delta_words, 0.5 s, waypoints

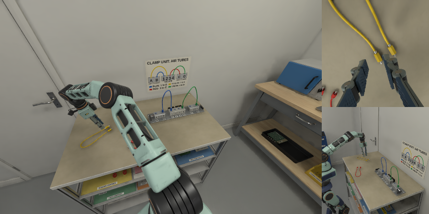R -406 591 548, 22 97 12, -52 1 86, 32. Base. Head -40 39. Camera 1553, 0 63 78, 100 0 0

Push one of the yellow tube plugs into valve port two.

R left 47 up 2 near 10 tipaway 8 ccw 17 tipright 8 B500500500
